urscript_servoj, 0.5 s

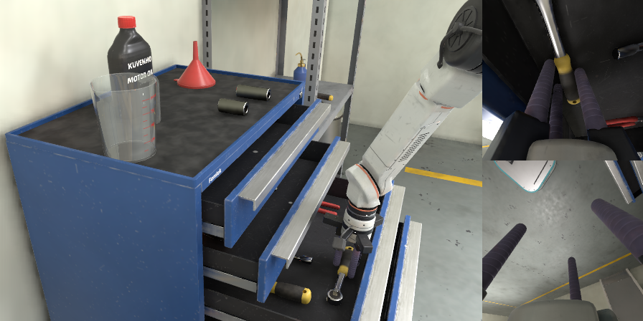R joints 135 16 81 101 99 106 -133, 430 70 1213, 0 0 -100, 0 100 0, 116. L joints 98 19 -17 75 36 -28 -44, 559 534 640, 0 5 -100, 5 100 5, 39. Torso joints 744. Camera -294 454 1329, 82 36 -45, 41 -91 2
servoj([2.3491, 0.2803, 1.4133, 1.7580, 1.7314, 1.8446, -2.3273]) # right
rq_move(0) # right
servoj([1.7158, 0.3360, -0.3039, 1.3103, 0.6354, -0.4930, -0.7697]) # left
rq_move(169) # left
set_torso([0.744])

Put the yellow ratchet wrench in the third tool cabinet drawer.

servoj([1.7076, 0.3325, -0.3040, 1.3023, 0.6356, -0.4977, -0.7625]) # left
rq_move(190) # left
